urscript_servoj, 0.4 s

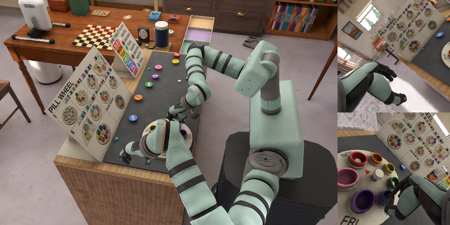R joints 110 45 -69 127 115 -126 151, 451 -26 51, -9 -1 -100, 99 -7 -9, 5, tips 15 26 91, 15 51 92, 6 36 59. L joints 105 99 -52 116 125 -99 73, 510 300 209, 0 0 -100, -100 7 0, 45, tips 13 -11 105, 18 -69 106, 3 -68 105. Torso joints 112. Camera 325 713 881, 15 -68 -72, -98 -22 1
servoj([1.9153, 0.7899, -1.2116, 2.2117, 2.0002, -2.2037, 2.6338]) # right
rq_move(238) # right
set_thumb([0.015, 0.026, 0.091]) # right
set_index([0.015, 0.051, 0.092]) # right
set_middle([0.006, 0.036, 0.059]) # right
servoj([1.8378, 1.7318, -0.9130, 2.0291, 2.1730, -1.7315, 1.2804]) # left
rq_move(112) # left
set_thumb([0.013, -0.011, 0.105]) # left
set_index([0.018, -0.069, 0.106]) # left
set_middle([0.003, -0.068, 0.105]) # left
set_torso([0.112])

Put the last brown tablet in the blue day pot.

servoj([1.9114, 0.7960, -1.2104, 2.2162, 1.9975, -2.2023, 2.6307]) # right
rq_move(244) # right
set_thumb([0.015, 0.026, 0.090]) # right
set_index([0.015, 0.049, 0.091]) # right
set_middle([0.005, 0.036, 0.059]) # right
rq_move(111) # left
set_thumb([0.013, -0.010, 0.105]) # left
set_middle([0.003, -0.069, 0.106]) # left
